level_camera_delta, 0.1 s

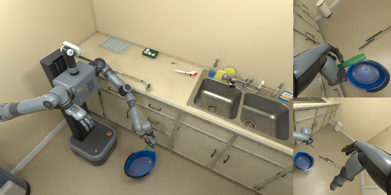R -328 908 608, 3 100 2, 87 -2 -50, 96, tips 17 -13 122, 29 106 123, 6 107 125, -18 107 121. L 84 1409 722, -28 96 7, -85 -28 44, 7, tips 18 -29 107, 25 -61 109, 6 -44 66, -13 -42 58. Camera 2076, 3 75 66, 100 -5 0

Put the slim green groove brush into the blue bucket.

R500500500t500500500i500500500 L479553509500501489493t501498499i500504497m500500501r500500500
